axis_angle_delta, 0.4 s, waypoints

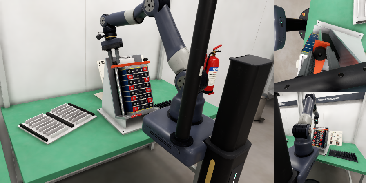R 513 101 352, -41 1 -91, 79 50 -35, 28. Base. Camera -502 746 704, 71 -58 -40, -60 -80 8

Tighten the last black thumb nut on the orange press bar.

position: 0.1 0.0 -0.1; rotation: -0.40 0.01 -0.91 40.8; gripper: 0.0
base: 0.0 0.0 0.0
